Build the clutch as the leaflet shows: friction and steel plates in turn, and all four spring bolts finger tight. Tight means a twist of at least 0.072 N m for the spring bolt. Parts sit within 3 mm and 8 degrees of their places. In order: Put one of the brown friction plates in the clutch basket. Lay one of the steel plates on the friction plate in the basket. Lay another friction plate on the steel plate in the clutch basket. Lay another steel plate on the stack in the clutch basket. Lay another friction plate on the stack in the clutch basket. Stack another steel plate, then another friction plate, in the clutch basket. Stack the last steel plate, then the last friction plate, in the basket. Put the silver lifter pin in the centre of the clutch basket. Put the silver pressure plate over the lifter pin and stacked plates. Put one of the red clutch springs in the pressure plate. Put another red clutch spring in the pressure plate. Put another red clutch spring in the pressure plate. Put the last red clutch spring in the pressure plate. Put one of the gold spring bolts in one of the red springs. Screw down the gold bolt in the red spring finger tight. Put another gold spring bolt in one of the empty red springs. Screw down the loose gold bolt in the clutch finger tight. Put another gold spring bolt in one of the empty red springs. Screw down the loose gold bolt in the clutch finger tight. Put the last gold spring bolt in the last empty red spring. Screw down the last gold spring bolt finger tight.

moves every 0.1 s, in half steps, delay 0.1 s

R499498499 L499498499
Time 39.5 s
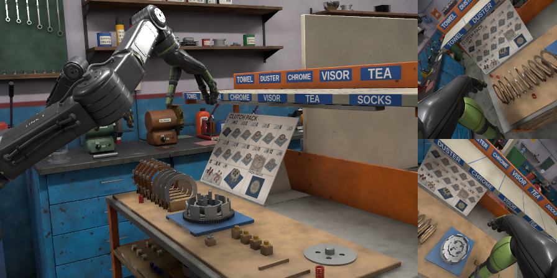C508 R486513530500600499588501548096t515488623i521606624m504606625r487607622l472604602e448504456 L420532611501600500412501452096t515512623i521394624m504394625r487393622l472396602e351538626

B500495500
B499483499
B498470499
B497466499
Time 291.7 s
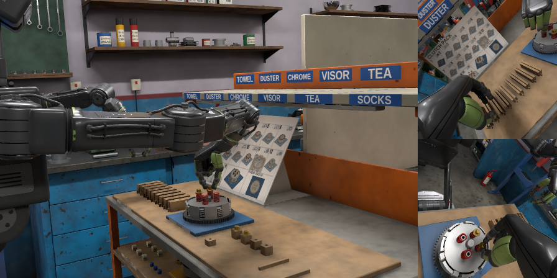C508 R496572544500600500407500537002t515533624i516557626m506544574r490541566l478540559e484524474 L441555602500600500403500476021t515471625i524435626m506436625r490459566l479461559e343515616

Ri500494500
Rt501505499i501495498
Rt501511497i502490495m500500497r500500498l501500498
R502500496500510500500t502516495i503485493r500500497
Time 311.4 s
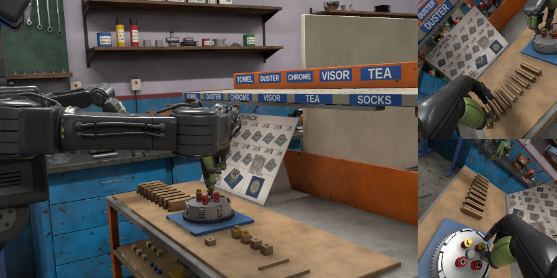C508 R497572544499600500470500595008t515530624i516564625m507543574r490540566l479539560e490523448 L441554602500600500403500476021t515471625i524435626m506436625r490459566l479461559e343515616

hold
R500498497500500500500
hold
hold
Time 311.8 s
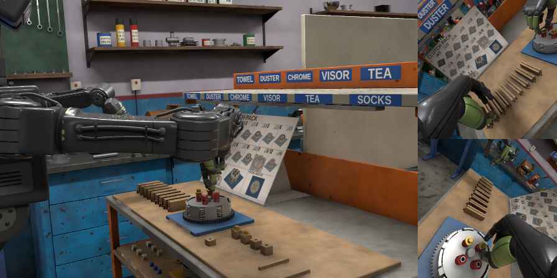C508 R497572544500600501467499594008t515530624i516564625m507543574r490540566l479539560e490524449 L441555602500600500403500476021t515471625i524435626m506436625r490459566l479461559e343515616

Rt500505500i500495500
hold
Rt500505500i500495500
Rt500499500i501495500
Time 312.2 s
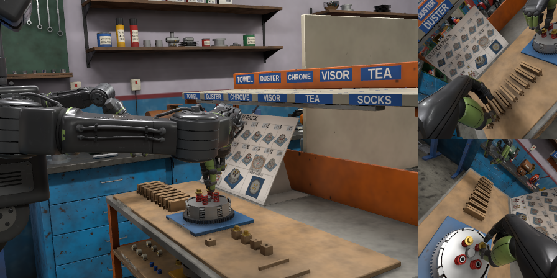C508 R497572544500600500467500594003t515533625i516559625m507543574r490540566l479539560e490524449 L441555602500600500403500476021t515471625i524435626m506436625r490459566l479461559e343515616

Rt500499500i501495500
Ri501494500
Rt500502499i500496499
Rt501509498i501492497m500500499r500500499l500500499
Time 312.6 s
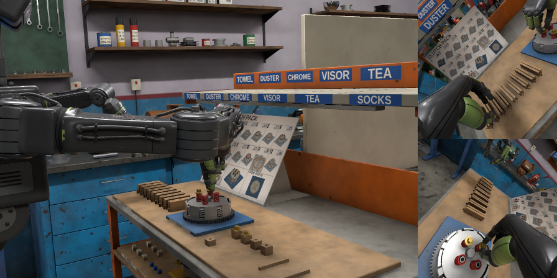C508 R497572544500600501467499594002t515532625i516556626m507543574r490540566l479539560e490524449 L441555602500600500403500476021t515471625i524435626m506436625r490459566l479461559e343515616

R499500496500510500500t502517495i503485494m500500497r500500497l500500497
R502500496500532500500t503521493i504481491
R502500496500550500500i503481491m500500497r500500497l501500497
R502500496499556499500t503520492i504480491m500500497r500500497
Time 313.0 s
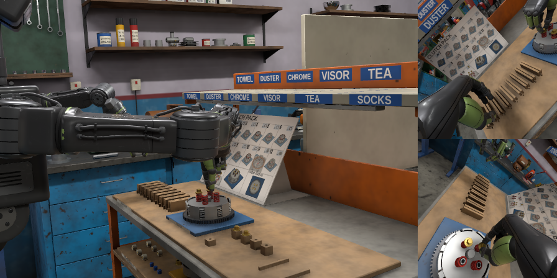C508 R497572544500600500482500598000t515535624i516554625m507543571r490540563l479539557e490522445 L441555602500600500403500476021t515471625i524435626m506436625r490459566l479461559e343515616

R500500497500556500500m500500497l501501498
R499500496500554500500m500500497r500500497l500500498
R500500497500544500500e501480501
R500500497500524500500t503520493m500500497r500501497l500500498 Le500498500
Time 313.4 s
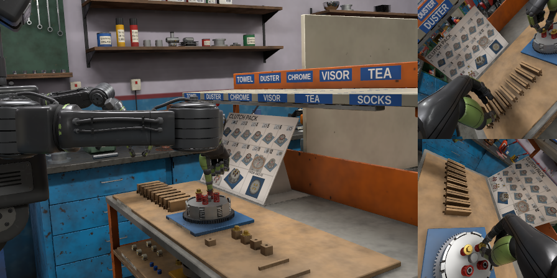C508 R497572544500600500519500598000t514535624i516554625m507544568r490540561l479540555e491519444 L441555602500600500403500476021t515471625i524435626m506436625r490459566l479461559e343515616

hold
Ri504481492m500500497r500501498l500501498
hold
R499500496500508500500m500501498r500501498l500501499
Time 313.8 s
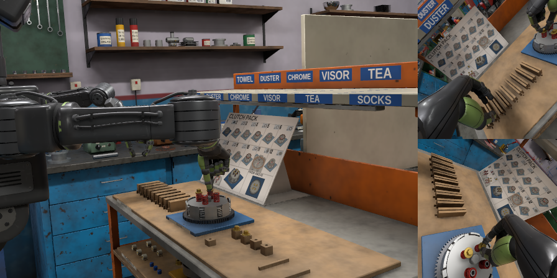C508 R497572544500600500529500596000t514535624i516554625m507544565r490541558l479540552e491517444 L441555602500600500403500476021t515471625i524435626m506436625r490459566l479461559e343514616

R500500494500528500500
R500500494500542500500
R499500496499548501500t504520493r499501499l500501499
R500500497499540501500
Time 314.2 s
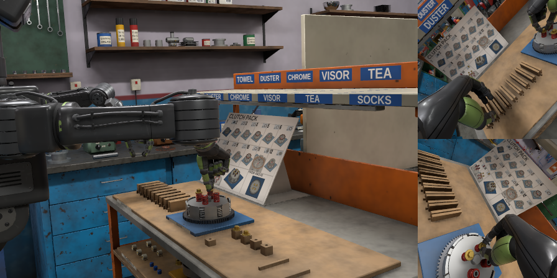C508 R497572544500600501546499589000t514535624i516554626m507545563r490542556l478541551e491516445 L441555602500600500403500476021t515471625i524435626m506436625r490459566l479461559e343514616

R500500497500520500500
hold
hold
R499500496500516500500
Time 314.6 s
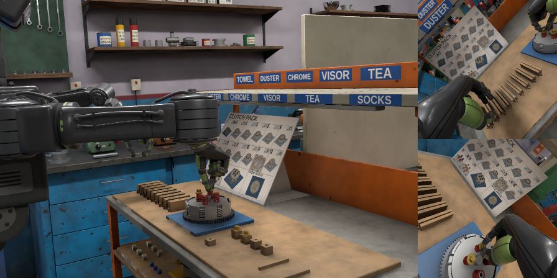C508 R497572544500600501561499579000t513535624i516554625m507545563r490543555l478542551e490516447 L441555602500600500403500476021t515471625i524435626m506436625r490459566l479461559e343514616

R500500494500534500500
R500500494499540501500
R499500496499538501500t506521492
R499500496499524499500
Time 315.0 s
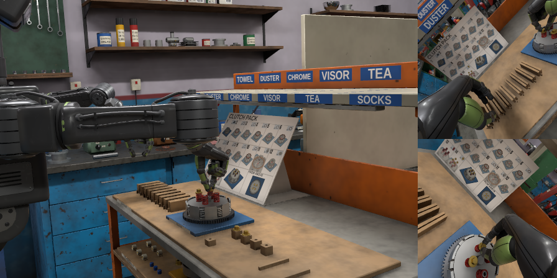C508 R497572544500600501575500566000t513535624i516554625m507545563r490543555l478542551e490517450 L441555602500600500403500476021t515471625i524435626m506436625r490459566l479461559e343514616

hold
hold
R500500494500520500500
R499500493500538500500
